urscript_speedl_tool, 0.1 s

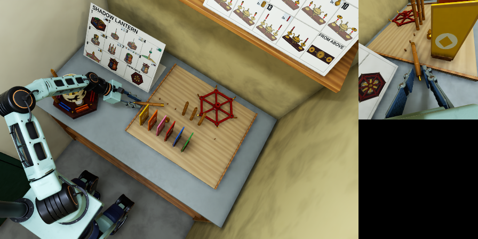R -73 1286 549, 71 70 -2, -1 -1 -100, 28. Base. Camera 1321, 11 93 34, 99 -12 0

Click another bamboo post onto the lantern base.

speedl(in_tool([-0.001, -0.001, 0.005, 0.00, 0.00, 0.00]), a=5)
rq_move(255)
set_base([0.000, 0.000, 0.00])
